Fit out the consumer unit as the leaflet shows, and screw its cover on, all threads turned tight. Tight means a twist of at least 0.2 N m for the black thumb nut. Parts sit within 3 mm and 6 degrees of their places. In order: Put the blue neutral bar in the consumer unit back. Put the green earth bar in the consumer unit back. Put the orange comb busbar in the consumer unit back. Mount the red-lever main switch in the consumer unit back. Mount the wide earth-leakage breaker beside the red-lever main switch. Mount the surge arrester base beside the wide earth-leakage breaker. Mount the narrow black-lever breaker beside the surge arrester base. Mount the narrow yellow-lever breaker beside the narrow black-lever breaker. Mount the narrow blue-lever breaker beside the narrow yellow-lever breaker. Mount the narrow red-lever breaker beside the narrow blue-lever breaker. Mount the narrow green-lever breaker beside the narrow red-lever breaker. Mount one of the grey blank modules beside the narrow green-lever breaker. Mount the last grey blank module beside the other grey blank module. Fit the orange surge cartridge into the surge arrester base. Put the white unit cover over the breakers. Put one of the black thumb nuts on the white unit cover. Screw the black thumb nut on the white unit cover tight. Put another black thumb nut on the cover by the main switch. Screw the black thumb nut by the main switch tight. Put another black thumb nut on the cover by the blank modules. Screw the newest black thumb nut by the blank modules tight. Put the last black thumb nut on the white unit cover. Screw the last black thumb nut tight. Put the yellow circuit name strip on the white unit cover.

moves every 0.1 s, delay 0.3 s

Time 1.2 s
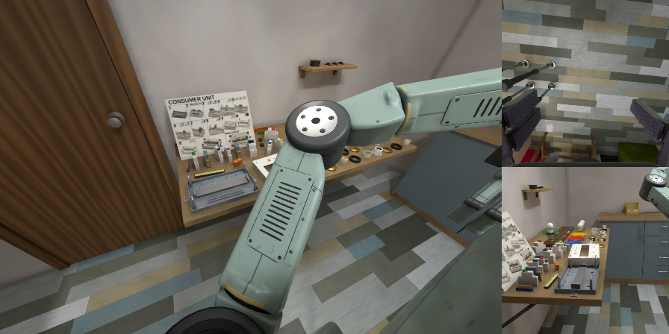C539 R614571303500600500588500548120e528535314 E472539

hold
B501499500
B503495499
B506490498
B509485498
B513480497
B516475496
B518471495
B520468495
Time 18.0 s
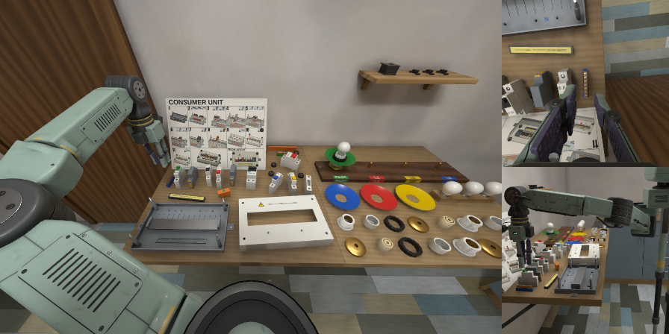C542 R417598368500600500401500511026e421552279 E500542

R499538505500498500500
R500536505500498500500
R500522503
hold
R500500500
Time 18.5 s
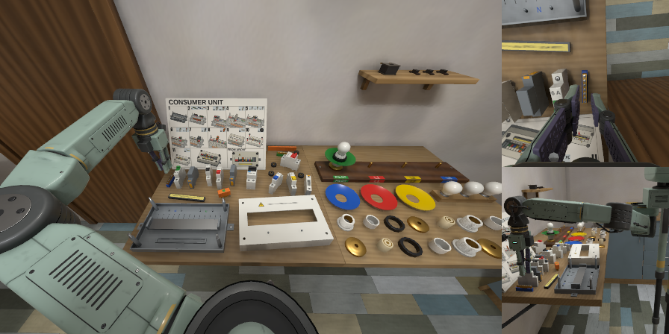C542 R417612370500600500400500508016e420558280 E500542

hold
R500501500
R501509500
R501516501
R501517501
R501512500
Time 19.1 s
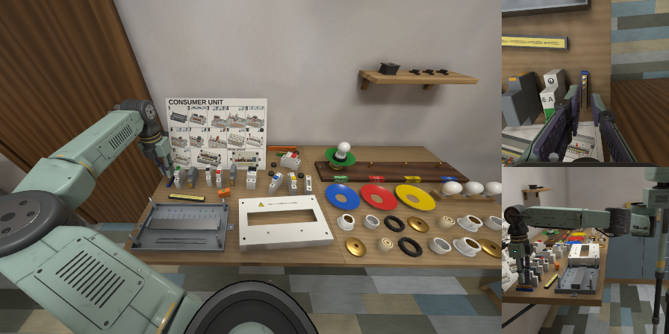C542 R417615370500600500400500508016e419560280 E500542

R500505500
hold
hold
R500500500500500500484
hold
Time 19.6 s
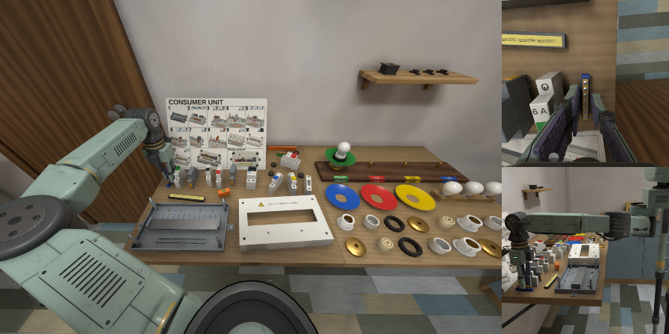C542 R417621370500600500400500508016e419562280 E500542

hold
hold
hold
hold
hold
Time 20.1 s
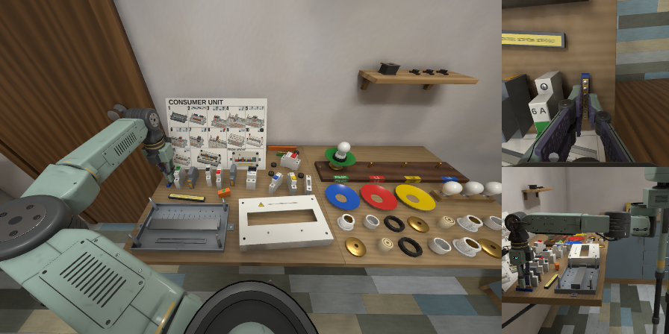C542 R417621370500600500400500508007e419562280 E500542

hold
R500485499
R500471498
R500466495
R500472492
R500473491
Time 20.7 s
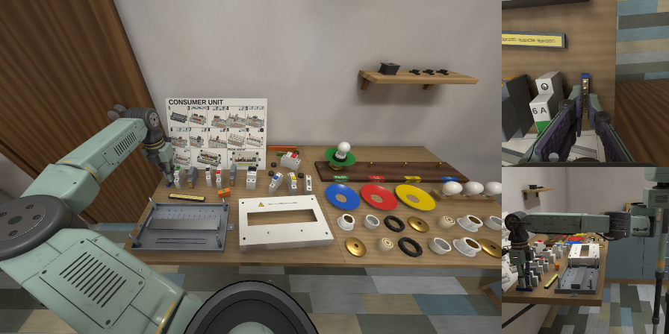C542 R417617370500600500400500508007e419559280 E500542

R501476491500501500500
R502483489500507500500
R505493486500514500500
R507497485500517500500
R507497485499517500500
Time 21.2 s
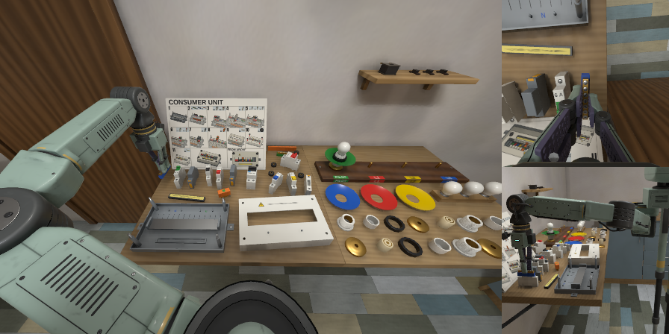C542 R417602366500600501400499510007e420553275 E500542

R507498485499518500500
R507498485500518500500
R507498484500518499500
R507497483499517499500
R506497484499517500500
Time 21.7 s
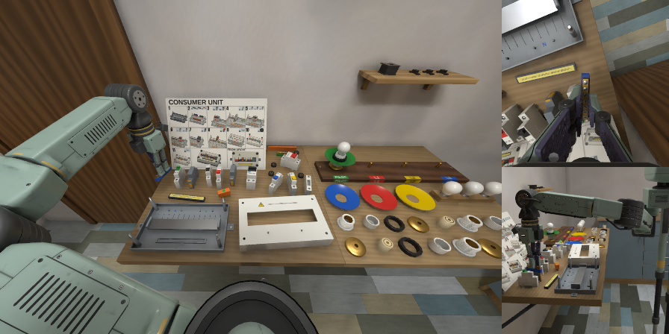C542 R421601358499600501408499540007e417553268 E500542

R506498485500518500500
R506498485500518500500
R507498485500517500500
R507500487499516500500
R506503489499516499500
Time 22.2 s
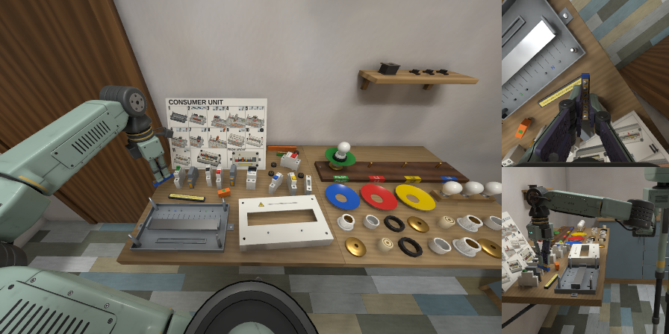C542 R425599350500600501426499568007e415554260 E500542

R506505490499516499500
R506506490500516500500
R507506490500516500500
R506505491500516500500
R506505491500516500500
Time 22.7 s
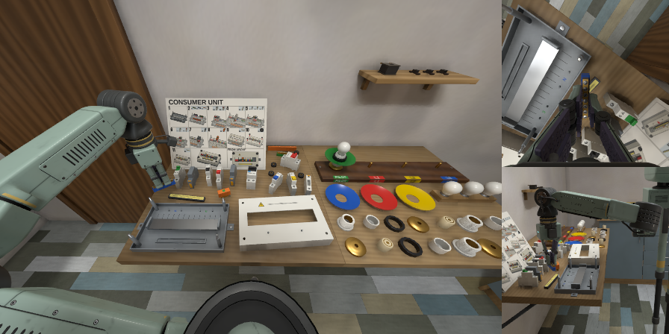C542 R428600343500600500450500586007e414556255 E500542

R506505490500516500500
R506505490499516499500
R506505491499516499500e500496491
R506505491500516500500e502489489
R505504491500514500500
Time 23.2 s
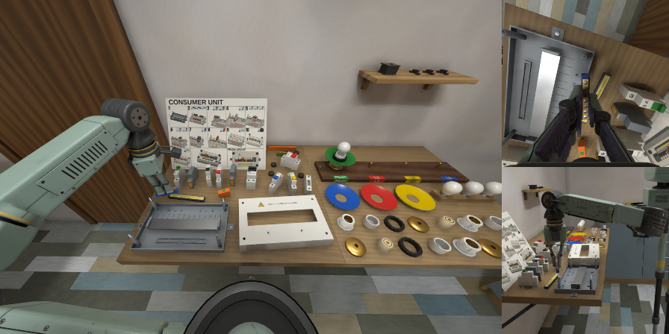C542 R431603338500600501477499597007e413560251 E500542

R503502494500509500500
hold
hold
hold
R500508499
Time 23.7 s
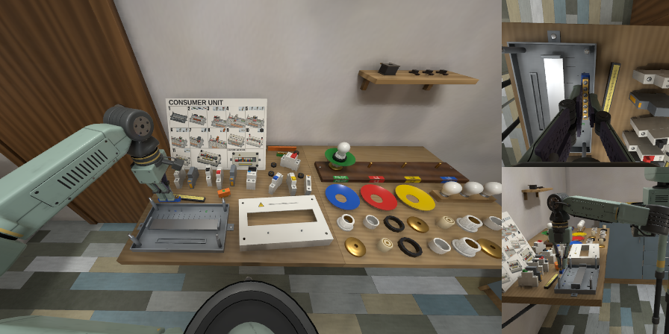C542 R434605334500600500500500600007e413558247 E500542

R500517498
R500521498
R500521499
R500520500
R500520500
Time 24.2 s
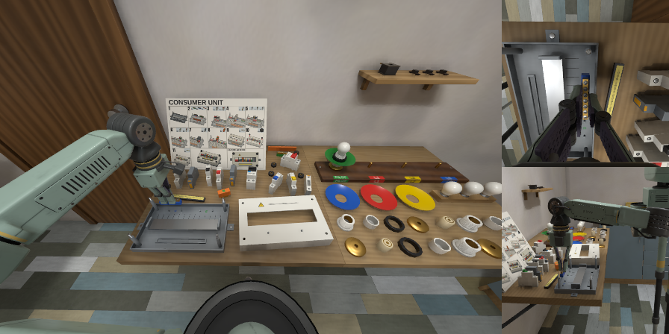C542 R434611334500600500500500600007e413561246 E500542

R500512500
hold
hold
hold
hold
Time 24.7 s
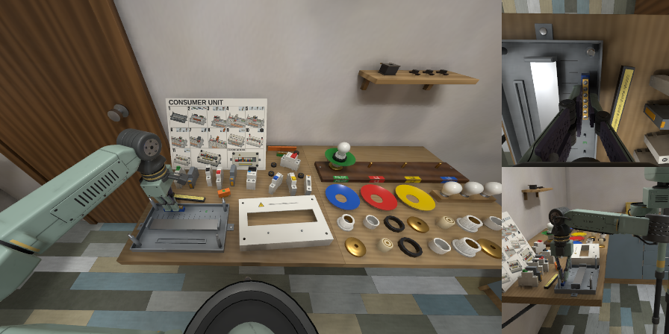C542 R434619334500600500500500600007e412565246 E500542

R500502500
R500503500
R500504500
R500504499
R500504499
R499505500
hold
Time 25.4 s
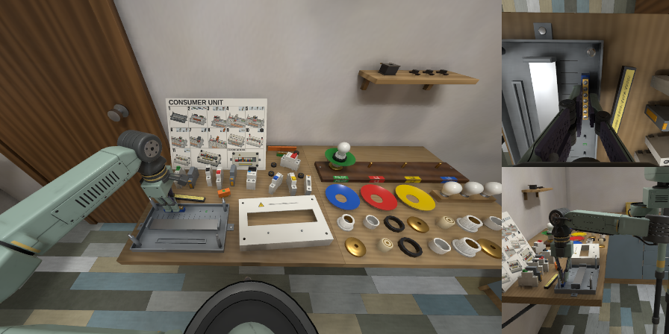C542 R434620334500600500500500600007e412565246 E500542

hold
R500507499
R500508499
R500509499
R499510499
hold
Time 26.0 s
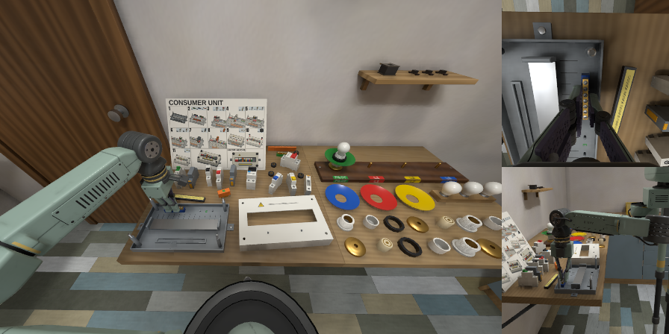C542 R434620334500600501500499600007e412566246 E500542

hold
R499507500
R499505500
R499502500
R499499499
R499498499
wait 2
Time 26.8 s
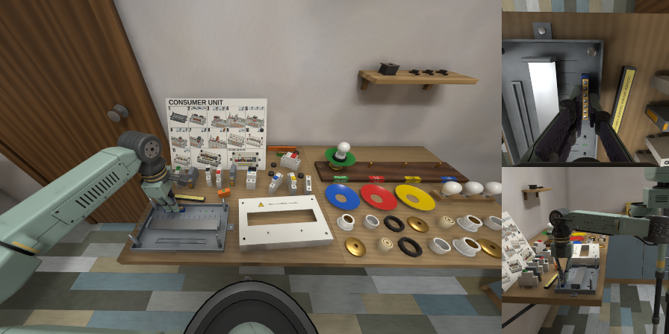C542 R434620334500600500500500600007e412565246 E500542

R499498500500500500515
R499498500500500500506
hold
hold
R500494500
R500482499
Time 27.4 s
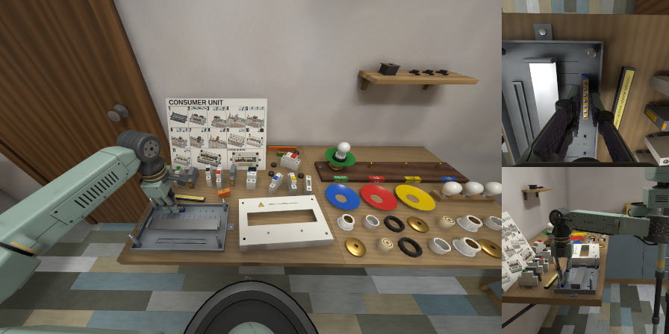C542 R434619334500600501500499600013e412565246 E500542

R503473501
R509471504500500500506
R514471506
R515471506
R511477505500500500496
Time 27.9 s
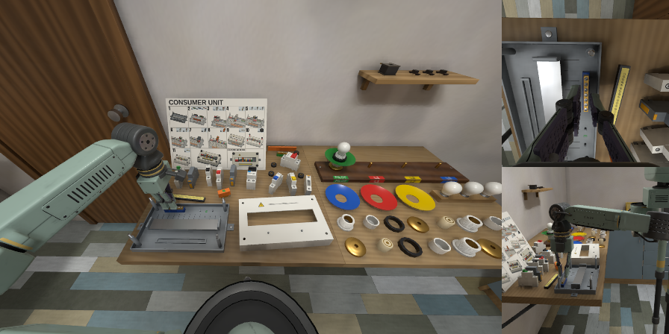C542 R434611334500600501500499600013e413560247 E500542

R505489502
hold
hold
hold
hold
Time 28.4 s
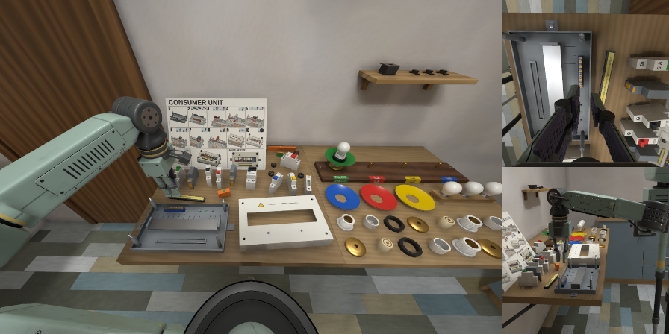C542 R440600336500600501500499600016e414555251 E500542

hold
R518500510500501500500
R536499519500502500500
R546498524500503500500
R545497523500502500500
R544496522500502500500
R544497522500502500500
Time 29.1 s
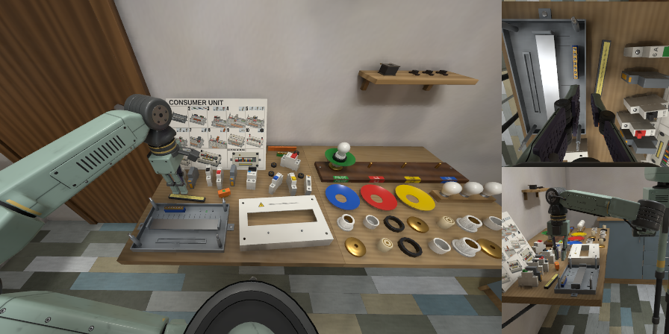C542 R449600341500600500502500600016e416553260 E500542

R544498522500503499500
R545499523
R545500522501502500500e521491537
R543499521501502500500
R544498522501503500500
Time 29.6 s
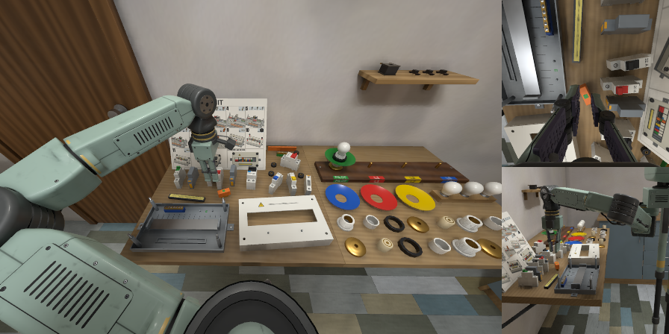C542 R473599354500600500506500600016e424549282 E500542

R545498524500503499500
R544498523
R545498522501502500500
R543497521501503500500
R542497521
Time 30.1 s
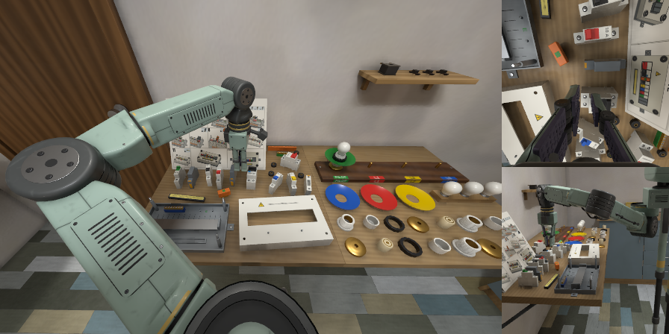C542 R499598367500600499510501599016e437546301 E500542

R543498522501502500500
R543499523501502500500
R541500528
R538502533
R536503535
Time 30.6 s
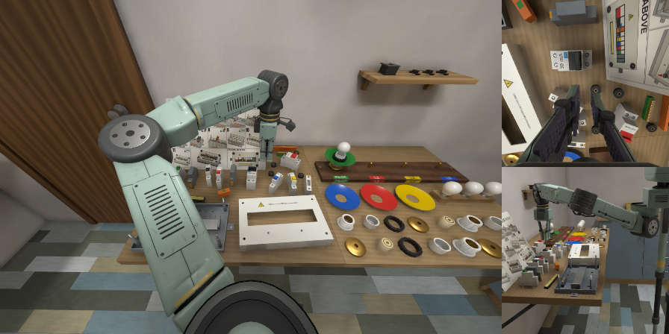C542 R519597377500600500514500599016e456546318 E500542

R535504537
R523507538
R511511540
R503513540
R503513536
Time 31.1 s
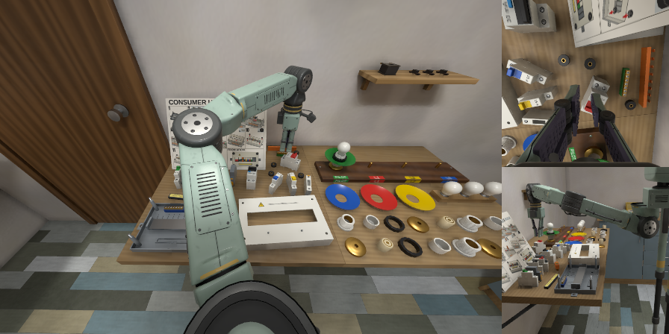C542 R539598395500600499515501599016e481550330 E500542

R501518525
R499523513501501500500
R497525508
R497523506501500500500
R498515504
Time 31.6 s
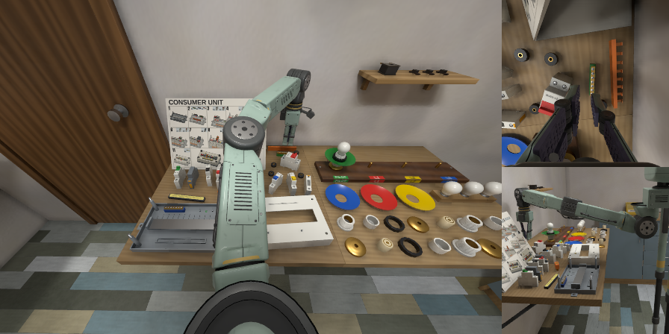C542 R541606412500600499515501599016e496558335 E500542

hold
hold
hold
R500510501
R500520501500501500500
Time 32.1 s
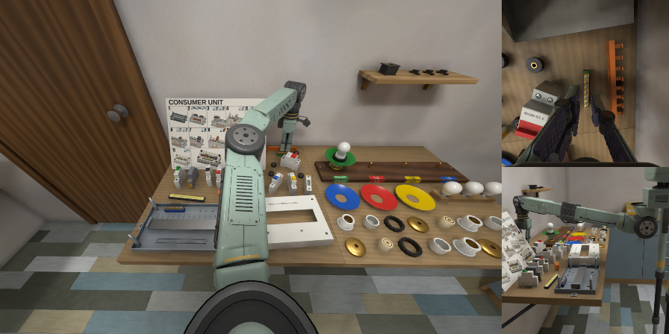C542 R540614414500600500515500599016e496561335 E500542

R500520501
R500512501
R500505501
hold
R500500500
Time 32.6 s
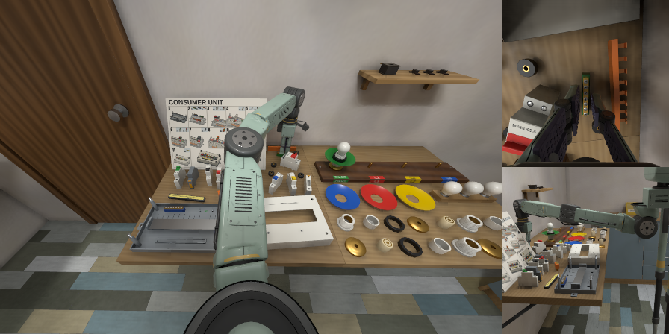C542 R540620414500600500516500599016e495565336 E500542

R500500499500500500484
hold
hold
hold
hold
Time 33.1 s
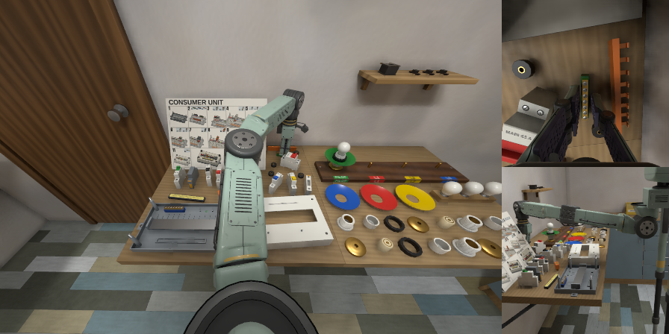C542 R540621414500600500516500599014e495565336 E500542

hold
hold
hold
R501483500
R501467499
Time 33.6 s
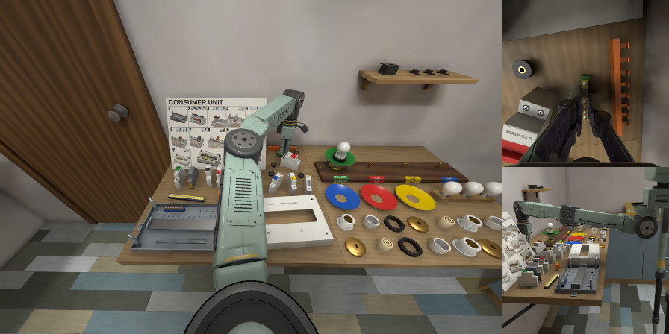C542 R540621414500600500516500599007e495565336 E500542

R501461495
R500467492
R500470490
R500470488
R496479477
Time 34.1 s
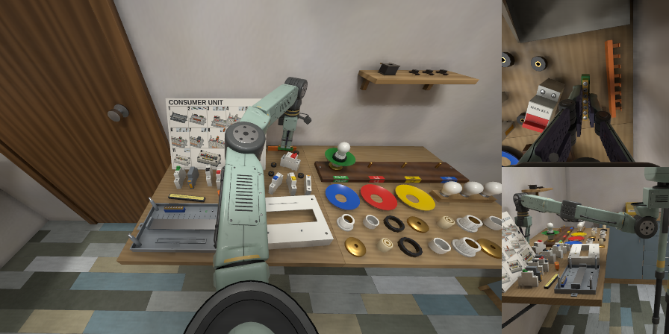C542 R541607412500600500516500599007e496558335 E500542

R491489465
R487494458
R485495457
R475496461499499500500
R464499466499498500500
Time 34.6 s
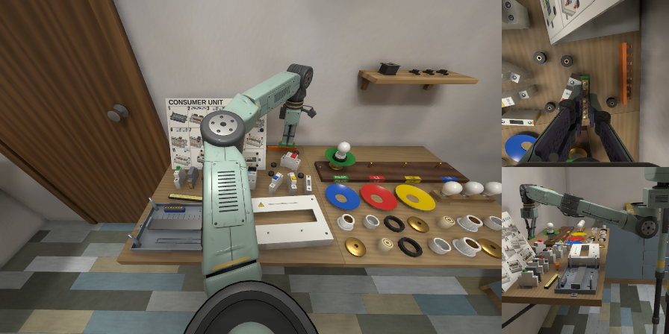C542 R538598398500600501516499599007e480550330 E500542

R457500467498497499500
R457500467498497499500e455493471
R458501468499497500500
R459502469
R458502470499498500500
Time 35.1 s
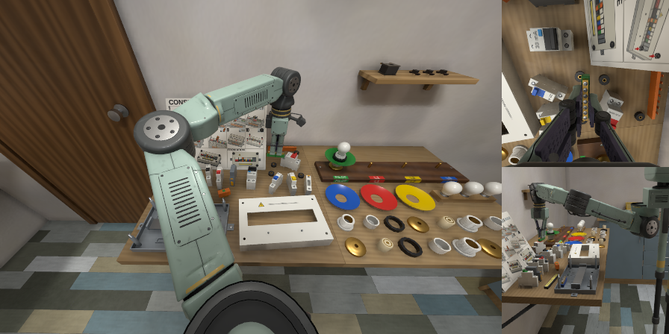C542 R518597378500600501512499599007e455546317 E500542

R455502470499497500500
R457500470499497500500
R457500470499497500500
R457500470499497500500
R455501469499497500500
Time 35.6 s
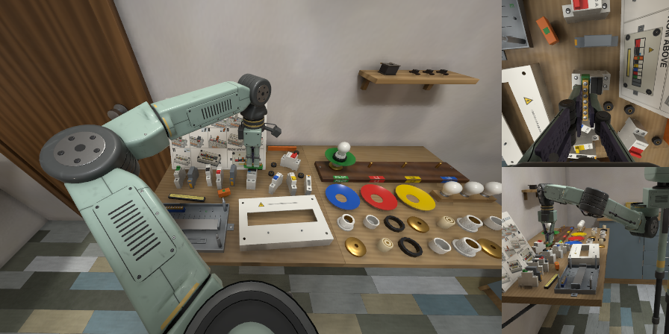C542 R498597363500600501508499600007e435545298 E500542

R456501470499498500500
R458501470499498500500
R458501469499497500500
R462502470499497500500
R472510476
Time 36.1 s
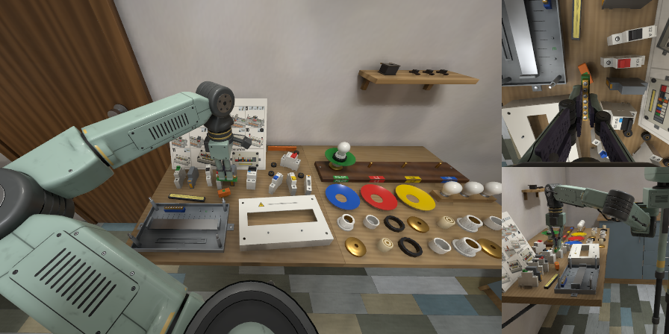C542 R475598347500600501503499600007e421547274 E500542

R484519484
R490524489
R492523490
R494523493
R498522498
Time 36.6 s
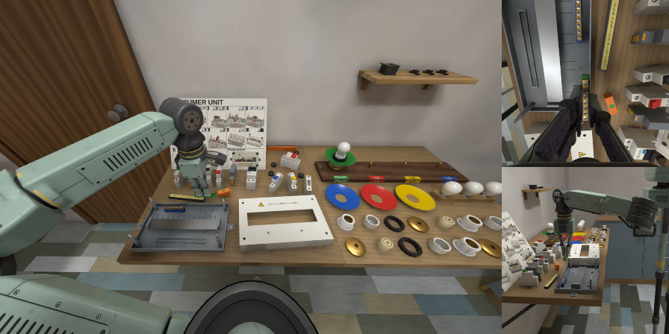C542 R462606335500600500501500600007e415553258 E500542

R500523500
R501521500
R501513500
hold
hold
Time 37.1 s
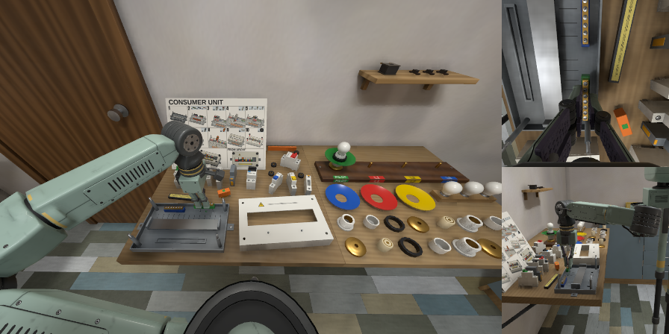C542 R461616334500600500501500600007e414559256 E500542

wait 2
R501502500
R501504500
R500506500
R500506500
R500506500
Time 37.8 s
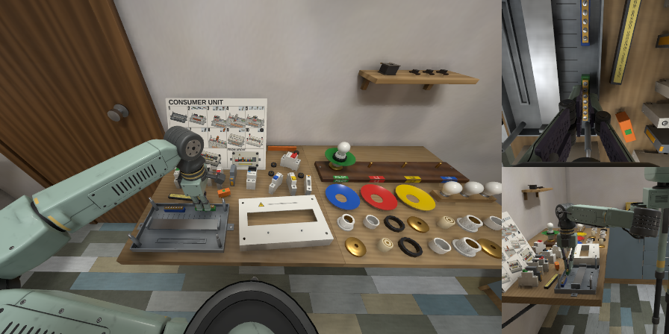C542 R461618334500600500501500600007e413560257 E500542

R500505500
R500506500
R500509500
hold
hold
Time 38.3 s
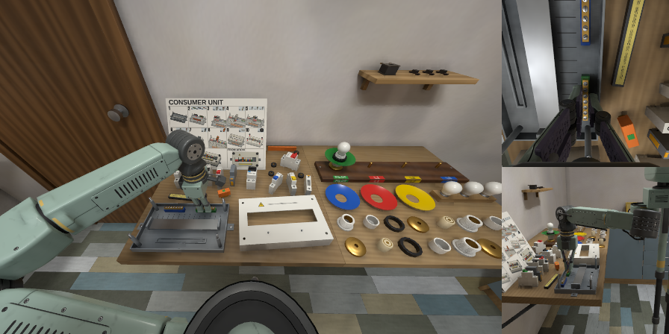C542 R461620334500600500501500600007e413561257 E500542

R500504500
R500500499
R501499499
hold
hold
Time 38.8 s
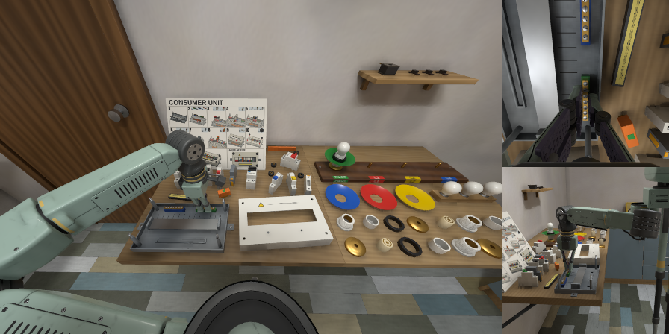C542 R461620334500600500501500600007e413561257 E500542

R500499499500500500514
R500499499500500500506
hold
R500500500
hold
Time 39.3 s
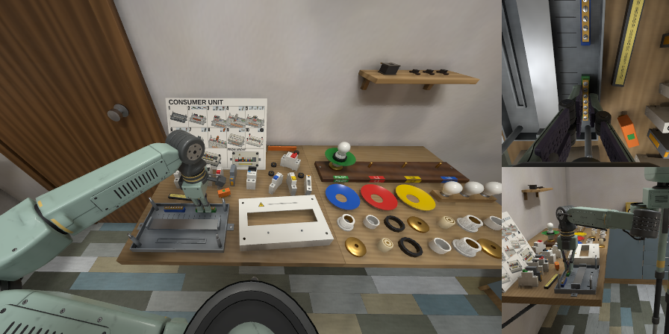C542 R461620333500600501501499600013e413561256 E500542

hold
R500487500500500500505
R500475500
R503470505
R506471511
R509471516
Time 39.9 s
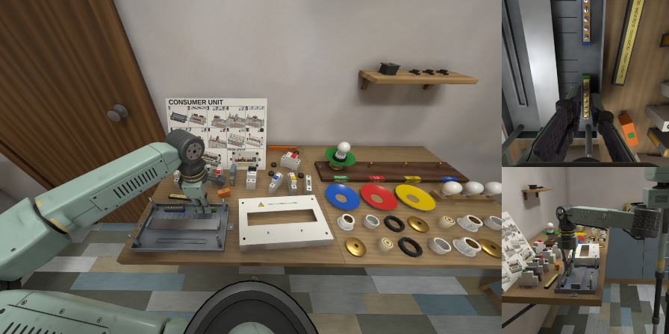C542 R461616333500600501501499600015e414558256 E500542

R511473517
R522483521
R534493526
R540499528
R541498528
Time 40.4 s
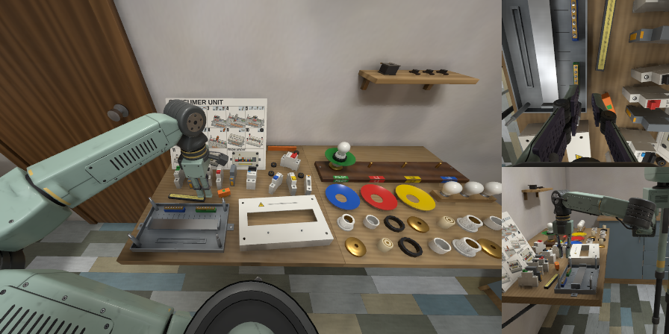C542 R467601342500600501501499600018e418551267 E500542

R541497528
R541497529
R540497529
R540496529501501500500
R541496529
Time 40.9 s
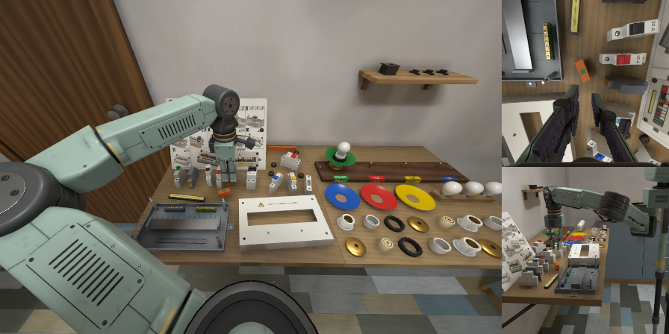C542 R489599357500600500501500600018e429547290 E500542

R541497528
R541497527
R540497527
R540497528
R539498529
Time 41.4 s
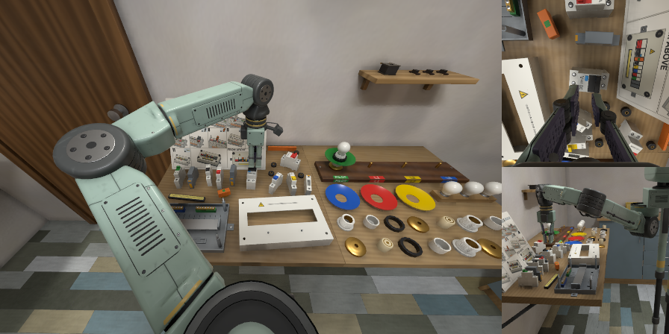C542 R508598371500600500502500600018e446545310 E500542

R537500532
R536501536
R535503539
R533504540
R520508539503501500500
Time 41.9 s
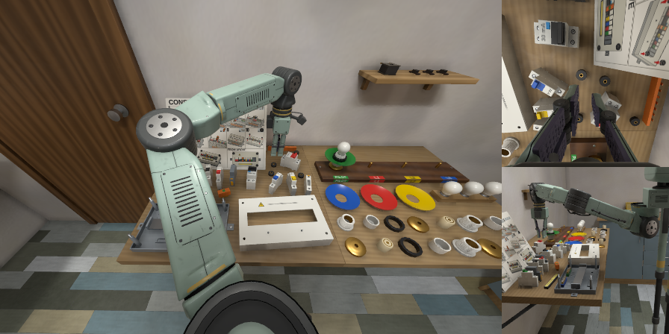C542 R531596389500600500502500600018e468547325 E500542

R507511539505501500500
R500512539507500499500
R500512539507500499500
R500512540507500500500
R499513538507500500500
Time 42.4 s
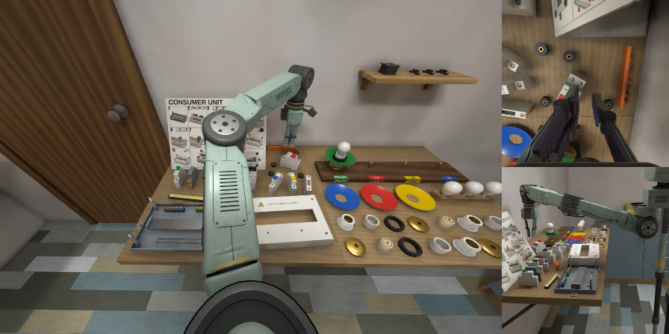C542 R540600407500600503502497600018e490553333 E500542

R498516524
R497521511
R496523504
R497521503
R498513502
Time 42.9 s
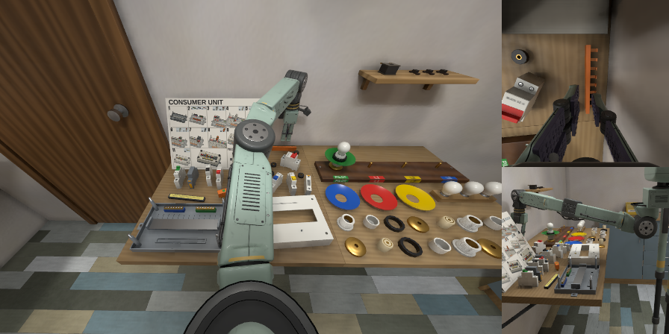C542 R541607423501599512502488599018e502560335 E500542

hold
hold
hold
R500500500
R500502500
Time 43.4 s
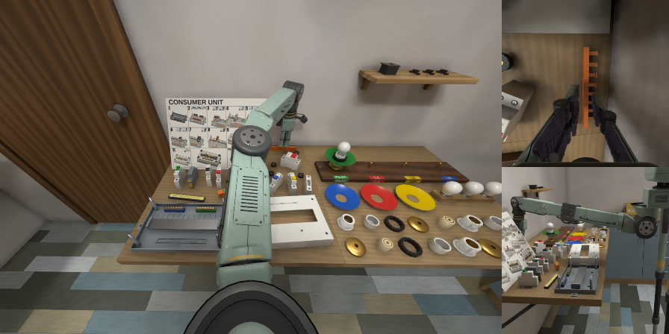C542 R540614424501599512502488599018e500562336 E500542

R499511501
R499521503
R499521503
R500513502
R500505501
hold
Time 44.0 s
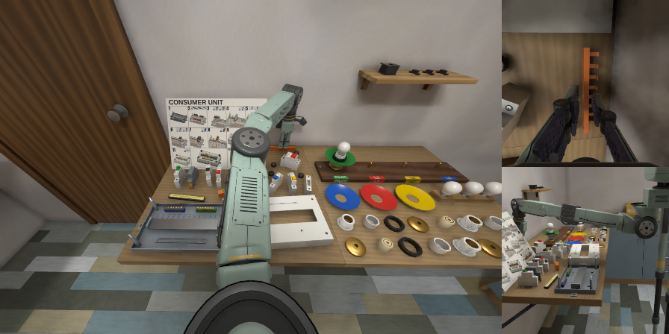C542 R539620425501599512502488599018e500566336 E500542

hold
R500500500500500500482
hold
hold
hold
